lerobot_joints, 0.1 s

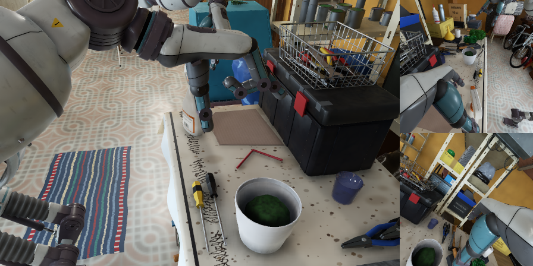R joints 27 112 42 111 83 -63 40, 698 -428 407, 40 -8 -91, 91 -2 41, 76, tips 21 -8 153, 22 122 155, 9 54 93. L joints -26 143 80 76 143 -86 -9, 727 104 294, -52 -6 -85, -44 87 20, 74, tips 21 5 153, 21 -124 154, 9 -54 93. Torso joints 287. Camera 557 -824 648, 14 80 -58, 99 -17 0
{"right_j1.pos": 26.8, "right_j2.pos": 111.5, "right_j3.pos": 42.1, "right_j4.pos": 110.6, "right_j5.pos": 82.8, "right_j6.pos": -62.9, "right_j7.pos": 39.8, "right_grip.pos": 64, "right_thumb_x.pos": 21.3, "right_thumb_y.pos": -8.1, "right_thumb_z.pos": 153.4, "right_index_x.pos": 21.6, "right_index_y.pos": 122.0, "right_index_z.pos": 155.1, "right_middle_x.pos": 8.6, "right_middle_y.pos": 54.3, "right_middle_z.pos": 92.5, "left_j1.pos": -26.0, "left_j2.pos": 142.5, "left_j3.pos": 80.2, "left_j4.pos": 76.4, "left_j5.pos": 142.8, "left_j6.pos": -86.1, "left_j7.pos": -8.6, "left_grip.pos": 62, "left_thumb_x.pos": 21.2, "left_thumb_y.pos": 5.4, "left_thumb_z.pos": 153.0, "left_index_x.pos": 21.1, "left_index_y.pos": -123.6, "left_index_z.pos": 154.0, "left_middle_x.pos": 8.8, "left_middle_y.pos": -54.1, "left_middle_z.pos": 92.5, "t1.pos": 287.4}

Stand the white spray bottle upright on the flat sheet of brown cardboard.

{"right_j1.pos": 26.8, "right_j2.pos": 111.5, "right_j3.pos": 42.1, "right_j4.pos": 110.6, "right_j5.pos": 82.8, "right_j6.pos": -62.9, "right_j7.pos": 39.7, "right_grip.pos": 64, "right_thumb_x.pos": 21.4, "right_thumb_y.pos": -7.9, "right_thumb_z.pos": 153.4, "right_index_x.pos": 21.6, "right_index_y.pos": 123.6, "right_index_z.pos": 155.1, "right_middle_x.pos": 8.6, "right_middle_y.pos": 54.3, "right_middle_z.pos": 92.1, "left_j1.pos": -26.0, "left_j2.pos": 142.6, "left_j3.pos": 80.2, "left_j4.pos": 76.3, "left_j5.pos": 142.8, "left_j6.pos": -86.1, "left_j7.pos": -8.6, "left_grip.pos": 61, "left_thumb_x.pos": 21.2, "left_thumb_y.pos": 6.1, "left_thumb_z.pos": 153.4, "left_index_x.pos": 21.1, "left_index_y.pos": -121.3, "left_index_z.pos": 154.0, "left_middle_x.pos": 8.8, "left_middle_y.pos": -54.3, "left_middle_z.pos": 92.2, "t1.pos": 287.4}
